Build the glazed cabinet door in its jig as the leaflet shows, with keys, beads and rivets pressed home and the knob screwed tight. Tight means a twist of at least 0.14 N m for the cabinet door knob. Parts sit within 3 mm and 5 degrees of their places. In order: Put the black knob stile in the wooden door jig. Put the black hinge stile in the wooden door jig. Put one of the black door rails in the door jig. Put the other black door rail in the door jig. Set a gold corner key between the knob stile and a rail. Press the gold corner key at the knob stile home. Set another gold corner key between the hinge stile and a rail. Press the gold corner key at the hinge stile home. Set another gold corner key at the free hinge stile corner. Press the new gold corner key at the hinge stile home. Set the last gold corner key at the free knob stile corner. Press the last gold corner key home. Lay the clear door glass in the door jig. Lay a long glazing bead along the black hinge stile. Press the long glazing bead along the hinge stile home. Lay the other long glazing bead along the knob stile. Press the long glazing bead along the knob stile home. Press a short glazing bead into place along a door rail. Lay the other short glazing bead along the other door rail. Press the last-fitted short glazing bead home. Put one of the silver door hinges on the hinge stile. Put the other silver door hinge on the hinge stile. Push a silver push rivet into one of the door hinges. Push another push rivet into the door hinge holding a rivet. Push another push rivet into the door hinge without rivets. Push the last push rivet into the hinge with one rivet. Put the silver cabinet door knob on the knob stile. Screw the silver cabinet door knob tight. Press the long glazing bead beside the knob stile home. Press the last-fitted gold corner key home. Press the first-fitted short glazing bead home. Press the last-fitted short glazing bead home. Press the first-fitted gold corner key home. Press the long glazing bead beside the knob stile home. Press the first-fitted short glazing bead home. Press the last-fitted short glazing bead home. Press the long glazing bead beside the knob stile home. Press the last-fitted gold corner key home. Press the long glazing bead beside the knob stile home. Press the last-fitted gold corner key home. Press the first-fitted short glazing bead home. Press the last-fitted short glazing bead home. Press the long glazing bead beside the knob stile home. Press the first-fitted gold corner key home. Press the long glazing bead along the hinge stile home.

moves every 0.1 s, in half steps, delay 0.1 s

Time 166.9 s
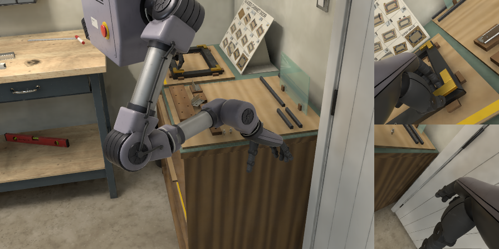C530 R550686514504600491584502554096t515488623i526605624m505606625r484606622l460602603e458636464 L477695724500600497401499485013t515466624i522439626m505439625r488458556l472461551e404623664

hold
hold
hold
L500500500
hold
